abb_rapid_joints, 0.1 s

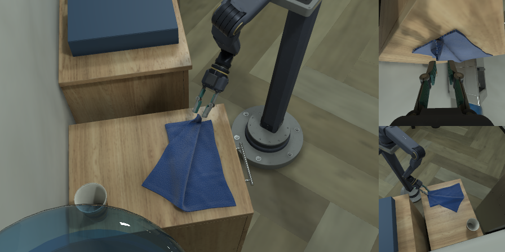R joints 8 97 -17 115 -17 -87 9, 456 -103 669, 78 4 -62, -5 100 0, 24. Camera 1124 328 1754, -45 -33 -83, -58 82 -1
MoveAbsJ [7.7,97.0,-16.9,115.5,-17.1,-87.1,9.0], vmax, fine, tool0;
g_MoveTo 24.2;

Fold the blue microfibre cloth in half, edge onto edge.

MoveAbsJ [5.3,88.0,-18.3,117.9,-20.0,-76.9,12.5], vmax, fine, tool0;
